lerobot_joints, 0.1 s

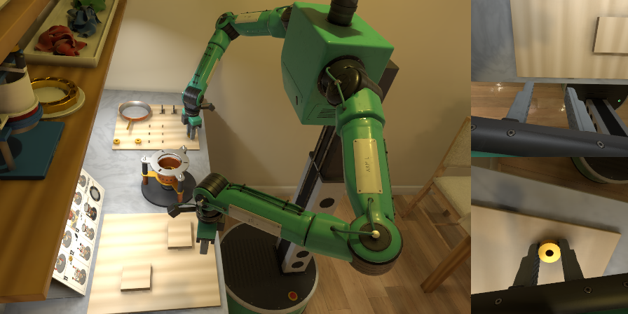R joints 54 54 -102 101 56 -56 -142, 433 -311 23, -1 0 -100, -38 93 0, 27. L joints 29 71 -51 115 66 -80 30, 445 408 201, 0 0 -100, -17 -99 0, 42. Torso joints 901. Base. Camera 562 965 1015, -21 -73 -65, -98 15 14
{"right_j1.pos": 53.6, "right_j2.pos": 54.2, "right_j3.pos": -102.3, "right_j4.pos": 101.2, "right_j5.pos": 55.9, "right_j6.pos": -55.9, "right_j7.pos": -142.1, "right_grip.pos": 24, "left_j1.pos": 29.3, "left_j2.pos": 71.4, "left_j3.pos": -50.5, "left_j4.pos": 115.4, "left_j5.pos": 66.3, "left_j6.pos": -80.0, "left_j7.pos": 30.1, "left_grip.pos": 38, "t1.pos": 901.5, "forward.pos": 0.0, "left.pos": 0.0, "turn_left.pos": 0.0}

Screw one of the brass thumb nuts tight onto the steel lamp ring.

{"right_j1.pos": 53.8, "right_j2.pos": 54.4, "right_j3.pos": -102.2, "right_j4.pos": 101.8, "right_j5.pos": 55.9, "right_j6.pos": -56.3, "right_j7.pos": -141.9, "right_grip.pos": 0, "left_j1.pos": 29.3, "left_j2.pos": 71.4, "left_j3.pos": -50.5, "left_j4.pos": 115.4, "left_j5.pos": 66.3, "left_j6.pos": -79.9, "left_j7.pos": 30.1, "left_grip.pos": 38, "t1.pos": 901.5, "forward.pos": 0.0, "left.pos": 0.0, "turn_left.pos": 0.0}
